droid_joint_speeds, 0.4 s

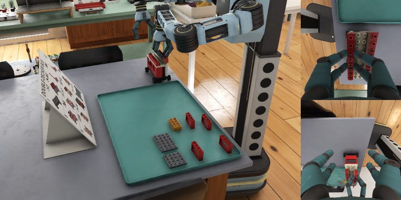R joints 59 57 -52 98 -86 95 23, 471 -241 918, -8 34 -94, -97 -22 1, 80, tips 19 -48 131, 19 48 131, -19 48 131, -19 -48 131. L joints 76 12 -82 98 -102 96 96, 398 -33 886, -2 -1 -100, 98 21 -2, 9, tips 19 12 129, 19 -13 131, -19 -13 130, -19 12 130. Torso joints 653. Base. Camera 574 1417 1510, -6 -85 -52, -100 9 -3

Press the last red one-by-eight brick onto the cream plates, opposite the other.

[0.00, 0.00, 0.00, 0.00, 0.00, 0.00, 0.00, 0.29, 0.000, 0.000, 0.000, 0.000, 0.000, 0.000, 0.000, 0.000, 0.000, 0.000, 0.000, 0.000, -0.02, 0.01, 0.01, -0.02, 0.03, -0.01, -0.03, 1.00, 0.000, 0.000, 0.000, 0.000, 0.000, 0.000, 0.000, 0.000, 0.000, 0.000, 0.000, 0.000, 0.000, 0.000, 0.000, 0.000]
